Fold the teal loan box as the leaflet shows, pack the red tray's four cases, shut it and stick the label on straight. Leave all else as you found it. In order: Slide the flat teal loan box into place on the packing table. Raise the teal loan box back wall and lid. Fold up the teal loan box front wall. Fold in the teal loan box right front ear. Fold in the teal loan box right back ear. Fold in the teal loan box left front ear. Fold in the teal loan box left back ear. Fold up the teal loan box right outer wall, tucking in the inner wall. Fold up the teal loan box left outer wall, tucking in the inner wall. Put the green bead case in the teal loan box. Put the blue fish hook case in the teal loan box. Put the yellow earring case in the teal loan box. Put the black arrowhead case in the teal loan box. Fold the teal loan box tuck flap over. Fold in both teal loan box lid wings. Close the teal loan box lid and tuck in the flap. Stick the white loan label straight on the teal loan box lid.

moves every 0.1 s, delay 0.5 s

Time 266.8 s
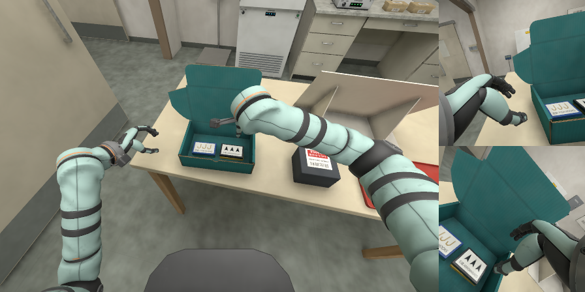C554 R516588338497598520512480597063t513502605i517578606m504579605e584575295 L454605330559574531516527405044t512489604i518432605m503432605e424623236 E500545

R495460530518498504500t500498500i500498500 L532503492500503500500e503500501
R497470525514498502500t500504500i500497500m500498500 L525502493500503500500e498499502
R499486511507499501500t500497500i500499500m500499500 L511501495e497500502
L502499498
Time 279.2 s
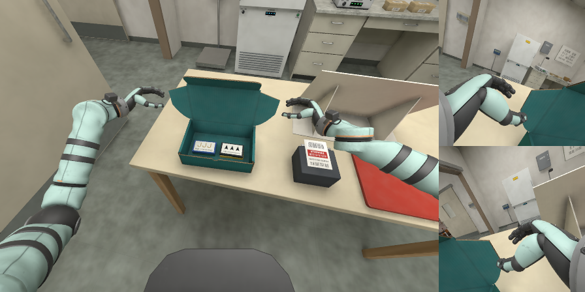C554 R558593355416534543544494590044t512511604i517568605m503568605e626572255 L451593368593535515513506401044t513489604i517433605m504433605e406604269 E500545

hold
hold
hold
R488499502503499498500 L511499506503501500500
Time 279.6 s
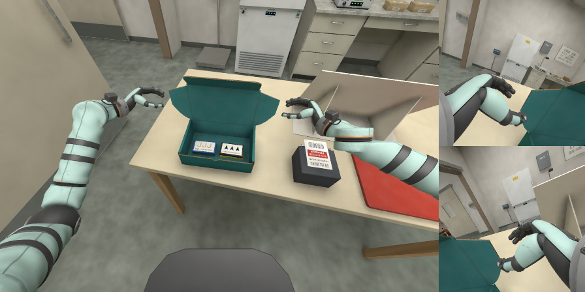C554 R558593354416534543544494590044t512511604i517568605m503568605e626572255 L451593368593535514513506401044t513489604i517433605m504433605e406603269 E500545

R477499505505498497500 L522499511506502501500
R474499506504498499500 L526499507
R474499504 L526499500501500500500
R474497502 L527499495
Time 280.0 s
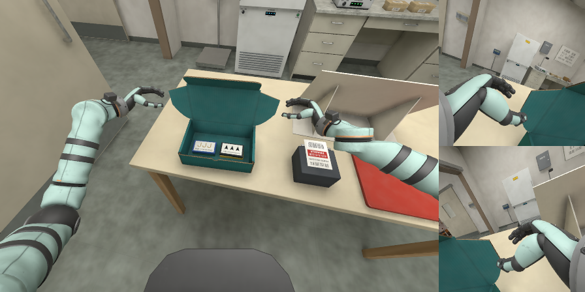C554 R558593355416534543544494590044t512511604i517568605m503568605e626572255 L451593368593535514513506401044t513489604i517433605m504433605e406603269 E500545

R476497501 L525498494
R485498500 L515498496
hold
hold
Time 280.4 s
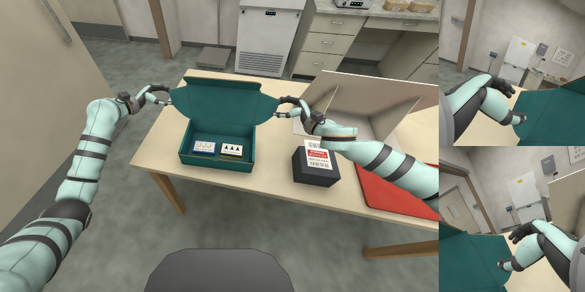C554 R547593357416534543541488590044t512511604i517568605m503568605e621579260 L461593371593534514511511401044t513489604i517433605m504433605e412604272 E500545

Rt500503500i500497500m500498500 Lt500497500i500503500m500503500
Rt500505500i500495500m500495500 Lt500495500i500505500m500505500
Lt500495500m500505500
Rt500504500i500495500m500496500 Lt500495500i500504500m500505500
